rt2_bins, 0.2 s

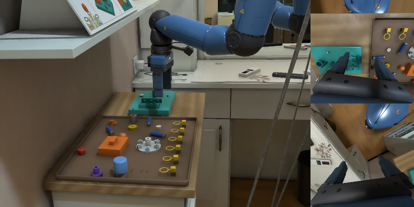R 333 -390 157, 0 0 -100, 0 100 0, 94. L 468 76 99, 1 0 -100, -15 99 0, 75. Base. Camera -92 1110 481, 47 -81 -34, -87 -48 -5

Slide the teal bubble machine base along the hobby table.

0 128 128 128 128 128 128 0 158 117 115 128 129 150 52 128 128 128
